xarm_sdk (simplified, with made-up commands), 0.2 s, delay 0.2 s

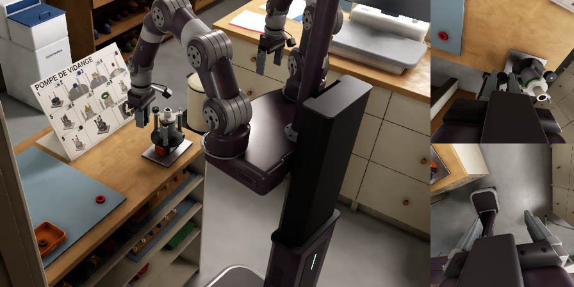R 278 -306 310, 0 0 -100, 0 -100 0, 94. L 457 143 190, 0 1 -100, 32 -95 -1, 24. Base. Camera -576 998 1159, 50 -61 -62, -74 -67 6
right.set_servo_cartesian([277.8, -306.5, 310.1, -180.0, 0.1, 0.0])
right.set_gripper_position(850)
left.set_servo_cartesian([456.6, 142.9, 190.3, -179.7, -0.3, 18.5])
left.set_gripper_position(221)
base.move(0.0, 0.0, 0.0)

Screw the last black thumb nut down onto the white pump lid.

right.set_servo_cartesian([278.2, -306.5, 310.0, -179.9, 0.0, 0.0])
left.set_servo_cartesian([450.1, 44.5, 213.8, -180.0, 0.1, 28.7])
left.set_gripper_position(2)
